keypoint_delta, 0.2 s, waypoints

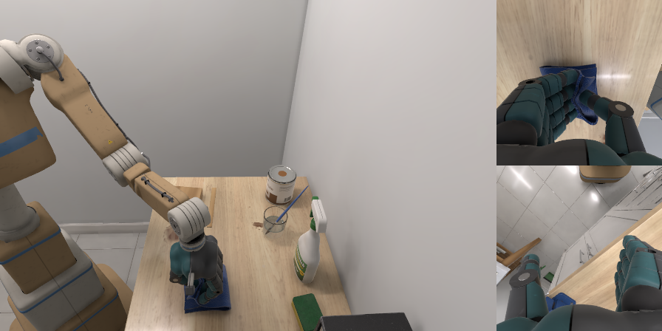R -389 649 44, 0 100 0, 65 0 76, 156, tips 0 -96 181, 43 93 184, 14 93 184, -14 93 184, -43 93 184. L -93 783 441, 3 100 -1, -100 3 -6, 1, tips 0 13 176, 43 -14 182, 14 -14 182, -14 -14 182, -43 -14 182. Camera 1757, 4 63 77, 100 -6 0

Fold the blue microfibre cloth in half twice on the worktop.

R500500500501500500501501500 L505492500504500500495500499t500489495i500505498m500505498r500505498l500505498
